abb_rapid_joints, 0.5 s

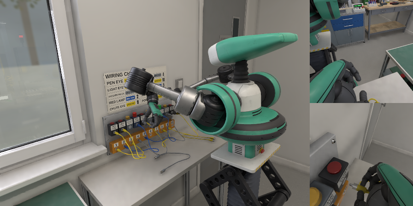R joints 108 29 -118 93 -110 85 -17, 569 -169 195, 39 15 -91, 4 -99 -15, 2, tips 18 34 106, 19 58 108, 7 45 64, -10 43 56, -22 42 52. L joints 122 35 -126 100 -57 112 66, 373 251 279, 7 53 -84, 100 1 9, 13, tips 18 -27 106, 17 -67 107, 7 -43 74, -10 -40 66, -21 -39 59. Torso joints 317. Base. Camera -371 810 666, 74 -61 -27, -65 -76 -5
T_ROB_R: MoveAbsJ [107.8,29.4,-118.1,93.2,-110.2,85.4,-16.8], vmax, fine, tool0;
T_ROB_R: g_MoveTo 2.4;
T_ROB_R: Set_thumb [17.9,34.0,105.9];
T_ROB_R: Set_index [18.7,57.9,108.0];
T_ROB_R: Set_middle [6.7,44.9,63.8];
T_ROB_R: Set_ring [-9.8,42.5,56.5];
T_ROB_R: Set_little [-21.7,41.5,51.5];
T_ROB_L: MoveAbsJ [122.3,35.0,-125.5,99.6,-57.0,111.8,66.3], vmax, fine, tool0;
T_ROB_L: g_MoveTo 12.9;
T_ROB_L: Set_thumb [17.5,-27.1,106.1];
T_ROB_L: Set_index [17.3,-66.5,107.2];
T_ROB_L: Set_middle [6.6,-43.4,73.7];
T_ROB_L: Set_ring [-9.6,-40.2,65.8];
T_ROB_L: Set_little [-21.0,-38.8,59.4];
Set_torso [317.4];
Set_base [0.0,0.0,0.0];

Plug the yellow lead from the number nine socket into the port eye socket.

T_ROB_R: MoveAbsJ [107.2,28.2,-117.5,89.8,-108.1,86.4,-18.6], vmax, fine, tool0;
T_ROB_R: g_MoveTo 0.0;
T_ROB_R: Set_thumb [18.7,37.1,104.7];
T_ROB_R: Set_index [18.8,54.0,106.2];
T_ROB_R: Set_middle [6.7,45.0,63.9];
T_ROB_R: Set_ring [-9.9,41.9,57.1];
T_ROB_R: Set_little [-21.2,40.7,52.2];
T_ROB_L: g_MoveTo 12.8;
T_ROB_L: Set_thumb [17.5,-26.9,106.1];
T_ROB_L: Set_index [17.2,-66.2,107.9];
T_ROB_L: Set_middle [6.6,-43.9,73.2];
T_ROB_L: Set_ring [-9.6,-40.2,65.9];
T_ROB_L: Set_little [-21.5,-39.5,58.6];
